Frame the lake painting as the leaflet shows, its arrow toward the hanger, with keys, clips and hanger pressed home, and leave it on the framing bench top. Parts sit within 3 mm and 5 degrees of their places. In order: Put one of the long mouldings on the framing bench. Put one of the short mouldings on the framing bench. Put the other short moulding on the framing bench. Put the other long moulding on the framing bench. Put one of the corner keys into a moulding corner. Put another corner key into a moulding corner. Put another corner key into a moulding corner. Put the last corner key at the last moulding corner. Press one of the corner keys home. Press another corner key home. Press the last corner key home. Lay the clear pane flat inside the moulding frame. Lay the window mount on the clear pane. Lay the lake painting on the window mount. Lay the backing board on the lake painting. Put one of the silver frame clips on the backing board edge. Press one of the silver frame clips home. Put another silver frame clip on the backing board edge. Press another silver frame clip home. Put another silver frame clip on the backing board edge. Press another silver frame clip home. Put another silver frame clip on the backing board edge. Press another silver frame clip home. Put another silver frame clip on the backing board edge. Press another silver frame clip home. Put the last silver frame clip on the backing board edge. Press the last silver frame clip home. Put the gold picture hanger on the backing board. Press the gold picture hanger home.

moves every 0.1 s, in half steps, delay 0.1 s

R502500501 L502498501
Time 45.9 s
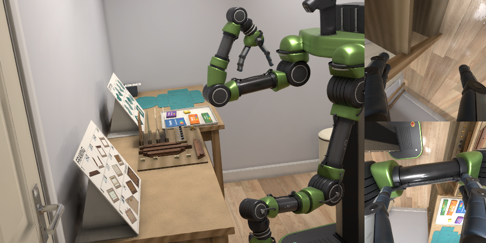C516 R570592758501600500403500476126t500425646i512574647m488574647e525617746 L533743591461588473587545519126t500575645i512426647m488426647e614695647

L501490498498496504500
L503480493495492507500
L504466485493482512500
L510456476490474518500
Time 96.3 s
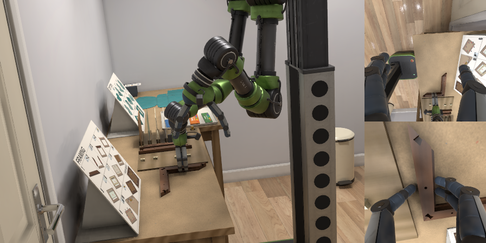C516 R482669680501600491505491401035t500473645i512526647m488526647e541597731 L503603569498600499400498507126t500575645i512426647m488426647e558600626

R468444560504498502500i500499500
R454454582506498501500
R446462594
R444468600507500499500
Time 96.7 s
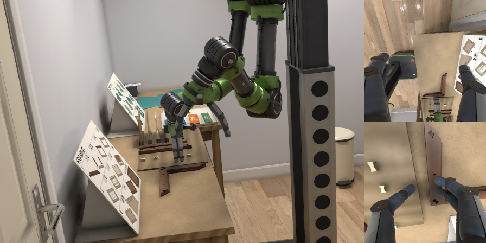C516 R477661687500600492506492400035t500473645i512526647m488526647e541598734 L503603569498600499400498507126t500575645i512426647m488426647e558600626

R445472603508498501500
R445472603508498501500
R447472603508498501500
R452476606508500501500
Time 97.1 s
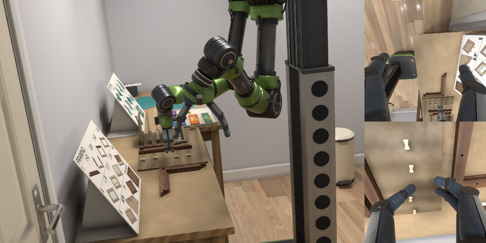C516 R467656706501600496507496400035t500473645i512525647m488526647e540599739 L503603569498600499400498507126t500575645i512426647m488426647e558600626

R460480609
R473488613
R483494615
R491498607
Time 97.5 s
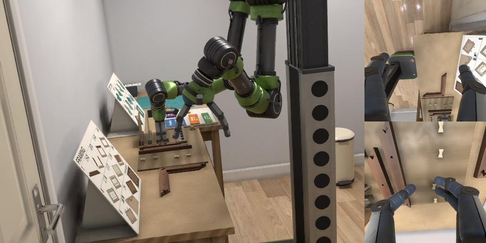C516 R461653721501600499507499400035t500473645i512525647m488526647e540599742 L503603569498600499400498507126t500575645i512426647m488426647e558600626

R492498595502500501500
R497500573
R497500553
R500500530
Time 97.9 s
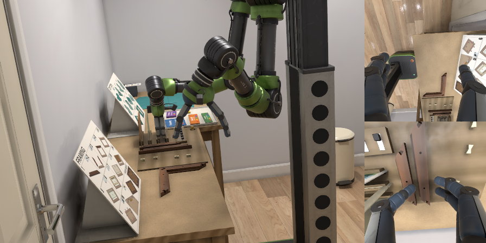C516 R459653737501600499507499400035t500473645i512525647m488526647e543600747 L503602569498600499400498507126t500575645i512426647m488426647e558600626

hold
hold
hold
hold
R502502505t500501500i500498500m500498500
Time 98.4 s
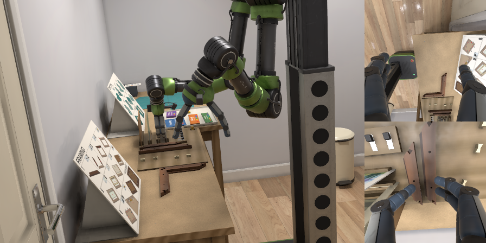C516 R459653741500600500507500400035t500473645i512525647m488526647e543601748 L503603569498600499400498507126t500575645i512426647m488426647e558600626

R501504507t500506499i500494499m500495499
R502508512t500502499i500497499m500498499
R502508512t500500501i500501500m500499500
R501510513
